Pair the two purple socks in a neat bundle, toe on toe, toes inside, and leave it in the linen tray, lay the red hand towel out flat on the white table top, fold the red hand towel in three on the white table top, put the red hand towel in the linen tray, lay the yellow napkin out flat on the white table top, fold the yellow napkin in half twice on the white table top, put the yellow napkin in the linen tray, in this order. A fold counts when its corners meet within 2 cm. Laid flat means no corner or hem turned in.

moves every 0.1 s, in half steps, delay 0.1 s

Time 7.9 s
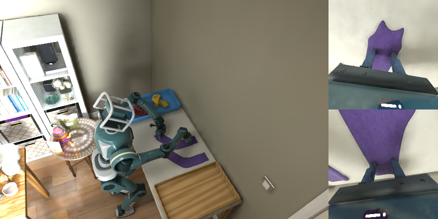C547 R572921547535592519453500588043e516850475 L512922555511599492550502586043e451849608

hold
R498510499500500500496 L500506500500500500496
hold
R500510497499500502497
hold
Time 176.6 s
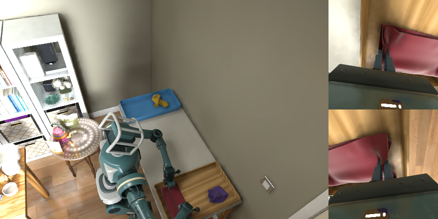C547 R549917384496600508539509408014e505833328 L526918436503600494540493409013e498854512

R502502491491500495500 L499500507507500504500
R503500490493500496500 L498500509507500504500
R505500488493500499500 L495500509506500502500
R506500487494500498500 L495500512506500502500
R505500488 L497502510504500501500
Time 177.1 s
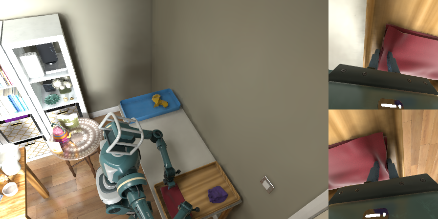C547 R550917381499600501539501408024e505833328 L525918439500600500540500408023e499853510

R503496490496500499500 L498498509
R502490494497500500500 L498490506502500501500
R501478498 L499478502
R500466500 L500468500
R500458500 L501462498
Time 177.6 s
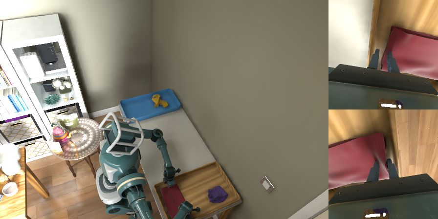C547 R551914379500600499539499408024e504832328 L525915440499600502540502408022e499852511

R502458501 L500460500
R503462500 L498462499
R501470498 L499472502
R498480499 L500482503
hold
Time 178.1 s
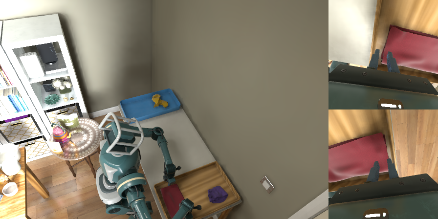C547 R551904379500600499539499408024e502831326 L524906440499600502540502408022e501847511

hold
hold
R507502504500500500503 L495500506500500500504
R513504506500500500492 L488500514500500500503
R523506509 L485500521
